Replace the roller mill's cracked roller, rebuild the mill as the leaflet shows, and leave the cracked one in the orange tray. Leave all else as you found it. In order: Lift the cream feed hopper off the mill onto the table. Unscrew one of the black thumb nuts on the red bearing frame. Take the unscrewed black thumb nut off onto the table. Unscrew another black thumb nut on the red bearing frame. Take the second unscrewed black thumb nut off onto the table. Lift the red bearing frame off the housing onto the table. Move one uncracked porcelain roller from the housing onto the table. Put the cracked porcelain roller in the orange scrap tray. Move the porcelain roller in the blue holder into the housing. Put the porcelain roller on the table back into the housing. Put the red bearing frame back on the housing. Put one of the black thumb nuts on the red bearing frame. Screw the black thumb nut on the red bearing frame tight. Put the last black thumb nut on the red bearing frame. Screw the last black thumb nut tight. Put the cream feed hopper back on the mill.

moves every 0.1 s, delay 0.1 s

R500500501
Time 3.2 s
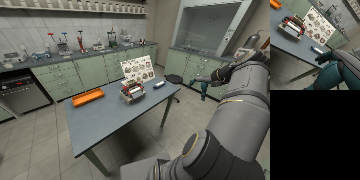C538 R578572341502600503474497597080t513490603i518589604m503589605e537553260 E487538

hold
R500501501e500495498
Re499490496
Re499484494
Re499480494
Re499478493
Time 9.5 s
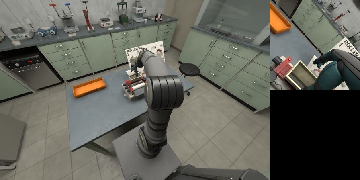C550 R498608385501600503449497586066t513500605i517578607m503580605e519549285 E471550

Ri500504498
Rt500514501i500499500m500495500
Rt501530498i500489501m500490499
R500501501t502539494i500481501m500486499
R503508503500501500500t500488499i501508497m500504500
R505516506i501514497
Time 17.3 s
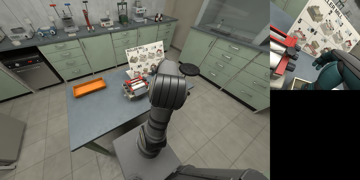C550 R536619384502600501493499600046t513511605i517569606m503569606e522549285 E471550

R465492492501533500500t500510499i500494499m500497499
R463491491501536500500t500501500i500498500m500499500
R459490490501542499500t500505499i500496499m500497499
R453488489501548499500t499497500i500501500m501500500
R447488488501554499500
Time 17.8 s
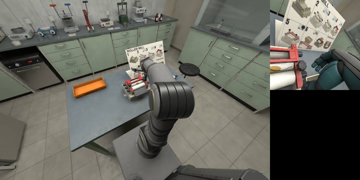C550 R522616380502600500540499592037t513516604i517565605m503565605e521548279 E471550

R443488487501558499500
R443491485501560499500t500498500m500501500
R445495485500561499500
R454502486499560500500
R468511490499559500500
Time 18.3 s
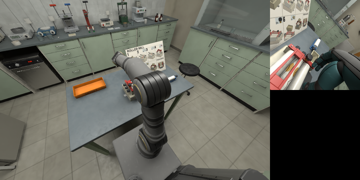C550 R502611373503600500593497536040t512513604i517566605m504566605e511551292 E471550

R482516493499552500500
R492517496499541500500
R498513498499527500500
R500507500499515500500
R500503500
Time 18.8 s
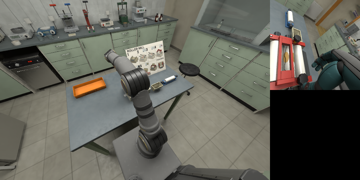C550 R494616368502600498595497469040t512513604i517566605m504566605e501560306 E471550

hold
hold
hold
R500507501
R500514501500499501500
R500518501
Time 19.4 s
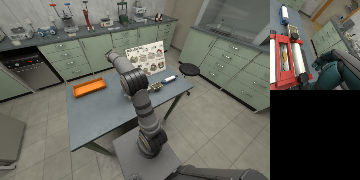C550 R493617368502600497593497464040t512513604i517566605m504566605e500561307 E471550

R500516500
R500512500
R500508500
R501505500
hold
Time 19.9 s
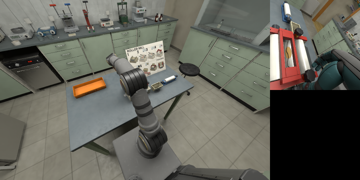C550 R493623368501600497594498465040t512513604i517566605m504566605e500561308 E471550

hold
Rt500503500i500497500m500498500
Rt500508500i500492500m500492500
Rt500512500i500488500m500488500
Rt500503500i500497500m500497500
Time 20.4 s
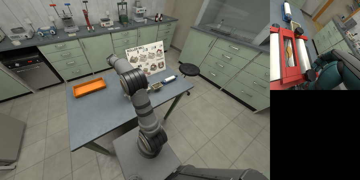C550 R494624368501600497594498465031t513517604i517561605m504561605e500561308 E471550

Rt500505499i500498499m500500499
Rt501509498i500496499m500500499
Rt501513497i500492498m500497499
hold
Rt501512497i500492498m500497500
Rm500497500
Rt501512497
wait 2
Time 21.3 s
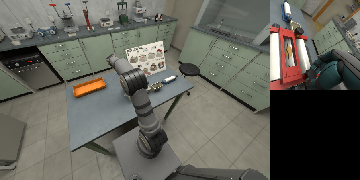C550 R493624368501600497594498465021t513522604i518556605m504556605e500561308 E471550

R501500500500478500500t502519494i499489497m500496499
R501500500501456500500t502521493i499487496m500495498
R500499500501438500500t502522492i499486496m500494498
R500499500500431500500
R500499500500429500500
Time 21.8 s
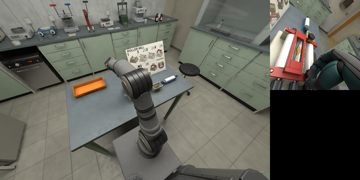C550 R493624369502600498599498511020t513523604i518556605m503555604e503557302 E471550

R501499500500428500500
R501499500501429500500
R501499500501430500500
R500499500501433500500
R500499500500437500500
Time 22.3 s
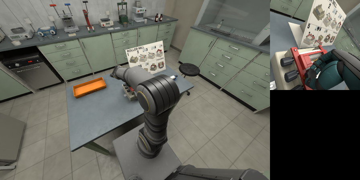C550 R492624371502600501544498590019t513523604i518556605m503555604e515549284 E471550

R500499500500444500500
R501499501501451500500
R501499501501456500500
R501499501501458500500
R501499501500458501500t502520493i499484495
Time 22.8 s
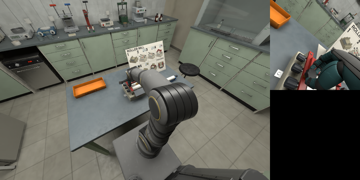C550 R490624370502600502471499596019t513524604i518556605m503556605e522548276 E471550

R501499501500456501500
R500499502500454501500
R500499502501452501500
R500498502501450502500
R500499502501448502500e471510538
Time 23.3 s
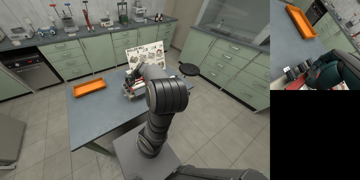C550 R489624369501600503420499560019t513524604i517557605m503556605e520548282 E471550

R499499502500444501500
R499498502500440501500
R499499502500435501500
R499499501499432501500
R499499501499429500500t499521493
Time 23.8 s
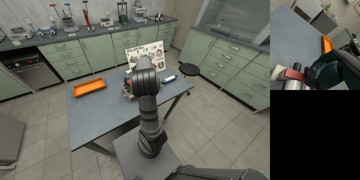C550 R489623368498600503402498482019t514524604i517556605m503555604e509554299 E471550

R500499501499429500500
R500499501499436500500t499512497i500491498m500497499
R500500501499452501500t501501500i500499500m500499500
R499500501499480501500t501499500i500501500m500501500
R499500500499516500500t501499500i500501500m500502500
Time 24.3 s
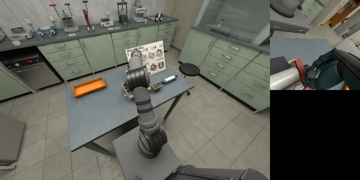C550 R490623366497600500450498414021t514522604i518557606m503555605e504565315 E471550

R500500500500546500500t500498500i500502500m500503500
R500499500500564500500t499498500i500502500m500503500
R500499500500571500500t499493499i500507499m500507500
R500498500500572501500t499493500
R501499500500570501500t499495500i500504500
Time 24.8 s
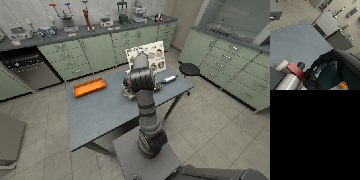C550 R489623367498600502406499465031t514517604i518562605m503561605e508559307 E471550

R501499500500566501500
R501499500500561501500m500501500
R500499500500556501500
R501499500500552500500
R500500501500550500500
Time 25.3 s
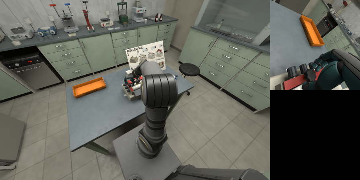C550 R489623369499600503414498551038t513514604i518565606m503564605e517549287 E471550

R500499501500548500500
R499499501501545500500
R499498501501543500500
R498498502502542501500
R499498502502542500500
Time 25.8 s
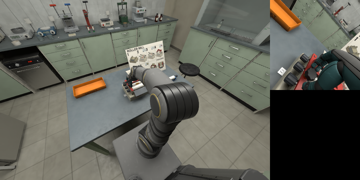C550 R490623370502600502463499593038t513514604i518565606m503564605e523548277 E471550

R499499502501545500500
R500499503501551500500
R500499503501559500500
R501499504502566500500
R501499503502570499500
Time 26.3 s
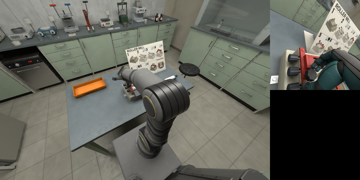C550 R491623371502600500531499595038t513514604i518564606m503564605e519548279 E471550

R501499502501572499500
R500500500500573499500
R500500499500574499500
R500501499499574499500
R500501499499573500500i500499500
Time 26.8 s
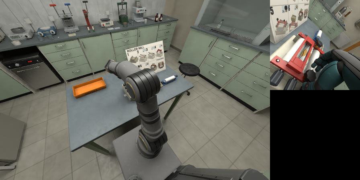C550 R493623370502600499597498523038t513514604i518564606m503564605e507553296 E471550

R500501499499562500500t499506500i500493500m501495500
R500501500499545500500t499512500i500489500m501489500
R500500500499527500500t500505499i500497499m500499500
Rt501512497i500493498m500497499
Rt502517495i499489496m500496498
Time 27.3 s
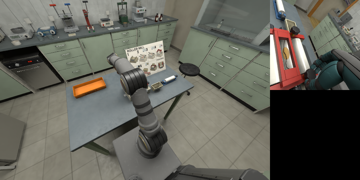C550 R493623368501600497589498454024t512521604i518558605m504559605e500562310 E471550

Rt502520494i499486496m500493498
Ri499486496
Rt502519494i499485496m500495499
hold
Rt502520493
R500500500500486500500t502518494i500487496
R500500500500464500500t502516495i500489497m500497499
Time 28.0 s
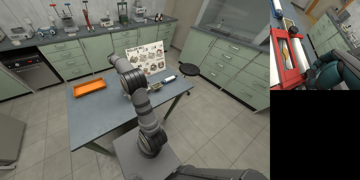C550 R493623368501600497588498452019t512524604i517556605m503555604e500563310 E471550

R501500500500443500500t501514496
R501500500500432500500t501511497i499491497m500498499
R501500500500428500500t501508498i499493498m500499500
R500500500500427500500t501510498
R500500500501427500500t501512497i500492498
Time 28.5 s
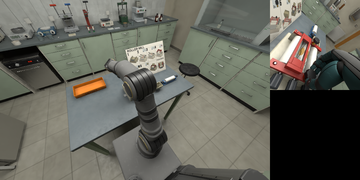C550 R493623370502600498595498531020t512523604i517556605m503555604e505554298 E471550

R500500500501427500500t501513497
R500500500501429500500m501498499
R500500500500432500500
R500500501500439500500
R500500501501446500500
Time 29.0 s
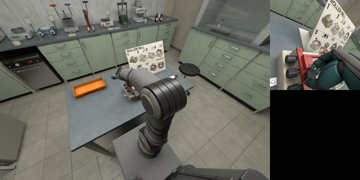C550 R491623371502600501524499597020t512524604i518557605m504556604e518548280 E471550

R500500501501452500500
R500500501501456500500
R500500501500458500500
R500500501500458501500
R500500501500456501500
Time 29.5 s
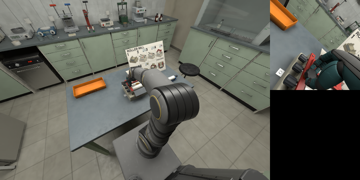C550 R490623370502600503459499591020t512524604i518557605m504557604e523548276 E471550

R499500502500453502500t501510497i499490497m500496499
R499500502500451502500
R498500502500449502500
R499500502500447501500e469511541
R499500502500442501500
